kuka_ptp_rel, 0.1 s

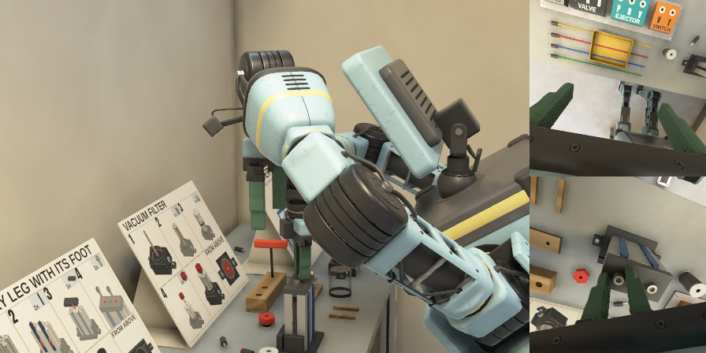R joints 144 33 -98 113 -72 87 46, 447 -115 156, 1 0 -100, -53 85 0, 21. L joints 170 48 -94 97 128 -115 57, 411 264 385, 0 -1 -100, 0 -100 1, 110. Torso joints 331. Base. Camera 110 1341 679, 27 -94 -21, -96 -27 -2

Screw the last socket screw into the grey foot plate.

R: PTP_REL {A1 -1.08, A2 0.09, A3 1.28, A4 0.15, A5 -0.76, A6 0.90, A7 -12.39}
L: PTP_REL {A1 -0.03, A2 0.02, A3 -0.01, A4 0.05, A5 -0.01, A6 0.03, A7 0.01}
